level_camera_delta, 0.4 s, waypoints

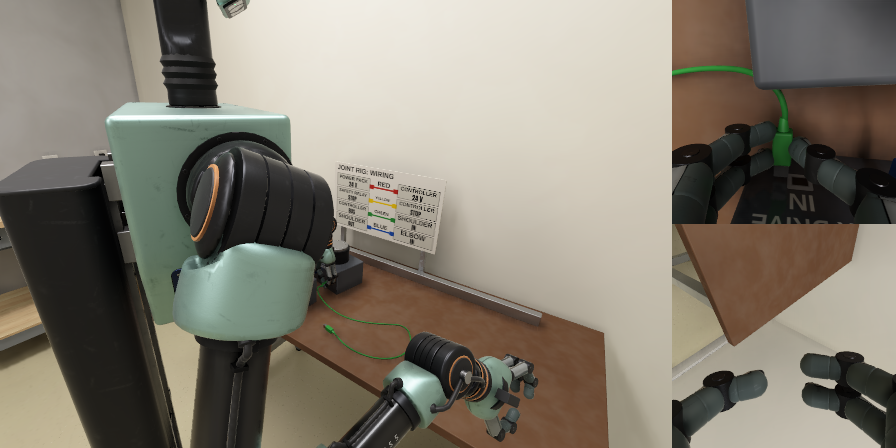R 325 480 392, 75 61 25, 42 -74 53, 22, tips 0 -20 130, 12 19 131, -12 20 131. L -24 657 1037, 3 100 -3, -67 4 74, 9, tips 0 12 144, 12 -14 146, -12 -14 146. Base. Camera 717, 1 38 93, 100 -2 0

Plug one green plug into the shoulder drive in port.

R500500500500500500500t500500499i500500499m500500500 L489502513500500500491t500475485i500522490m500522490 B500500500
